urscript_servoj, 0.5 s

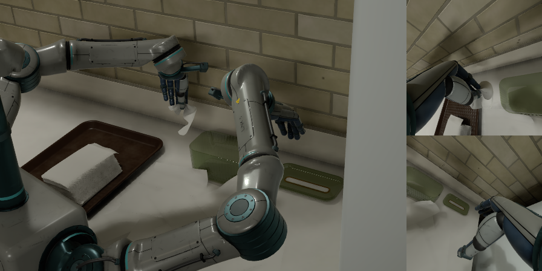R joints 126 50 74 98 63 86 -159, 590 -169 265, 0 0 -100, 100 5 0, 93, tips 15 -10 122, 21 103 119, 4 105 123, -13 105 119, -28 101 98. L joints 128 26 52 75 64 90 -123, 672 200 205, 0 0 -100, -75 -66 0, 0, tips 15 -39 123, 22 -52 120, 4 -49 124, -12 -48 119, -28 -50 106. Torso joints 781. Camera -380 -960 1079, 59 61 -53, 69 -72 -6
servoj([2.2078, 0.8787, 1.2943, 1.7173, 1.1050, 1.5083, -2.7831]) # right
rq_move(0) # right
set_thumb([0.015, -0.010, 0.122]) # right
set_index([0.021, 0.103, 0.119]) # right
set_middle([0.004, 0.105, 0.123]) # right
set_ring([-0.013, 0.105, 0.119]) # right
set_little([-0.028, 0.101, 0.098]) # right
servoj([2.2265, 0.4555, 0.9020, 1.3103, 1.1104, 1.5748, -2.1513]) # left
rq_move(255) # left
set_thumb([0.015, -0.039, 0.123]) # left
set_index([0.022, -0.052, 0.120]) # left
set_middle([0.004, -0.049, 0.124]) # left
set_ring([-0.012, -0.048, 0.119]) # left
set_little([-0.028, -0.050, 0.106]) # left
set_torso([0.781])

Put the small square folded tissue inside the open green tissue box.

servoj([2.2071, 0.8772, 1.2949, 1.7167, 1.1055, 1.5078, -2.7820]) # right
servoj([2.0756, 0.1558, 0.9674, 0.9956, 1.1634, 1.5795, -2.1868]) # left
set_thumb([0.017, -0.058, 0.115]) # left
set_index([0.020, -0.044, 0.117]) # left
set_middle([0.005, -0.043, 0.121]) # left
set_ring([-0.012, -0.047, 0.119]) # left
